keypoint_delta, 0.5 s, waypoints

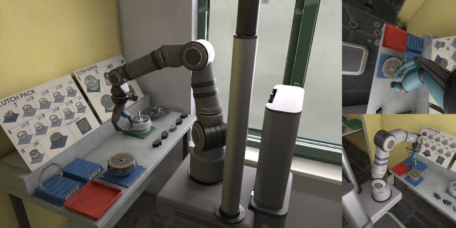R -180 511 977, 47 83 31, -75 56 -35, 17, tips 13 24 104, 20 54 105, 5 55 105. Base. Camera 744, -1 42 91, 100 2 0

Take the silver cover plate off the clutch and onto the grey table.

R369606424502472539512487524t500500500i500499500m500499500 B500500500
